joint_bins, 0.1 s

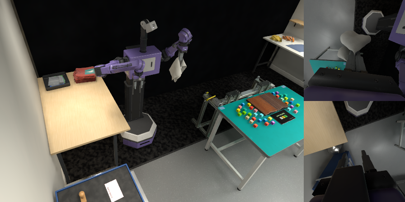R joints 113 56 96 108 57 140 10, 437 -224 1213, 0 0 -100, 12 99 0, 44. L joints 150 26 69 72 75 152 -114, 438 152 1404, 0 1 -100, -99 11 0, 6. Torso joints 809. Base. Camera 1644 -812 2219, -65 40 -65, 46 89 8

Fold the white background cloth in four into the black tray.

128 128 128 127 128 128 128 119 128 128 128 127 128 128 128 0 128 128 128 128
